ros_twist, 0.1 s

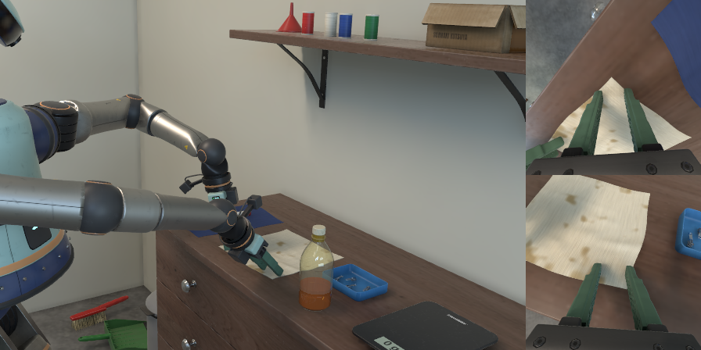R 527 279 16, 36 60 -71, 86 -50 1, 35. L 402 400 15, 20 1 -98, -7 100 0, 30. Camera 727 -935 581, -17 95 -28, 98 19 3

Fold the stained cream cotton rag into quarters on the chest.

right_twist: {linear: {x: 0.000, y: 0.000, z: 0.000}, angular: {x: 0.00, y: 0.00, z: 0.00}}
right_gripper: {position: 0.036}
left_twist: {linear: {x: 0.000, y: 0.000, z: 0.000}, angular: {x: 0.00, y: 0.00, z: 0.00}}
left_gripper: {position: 0.030}
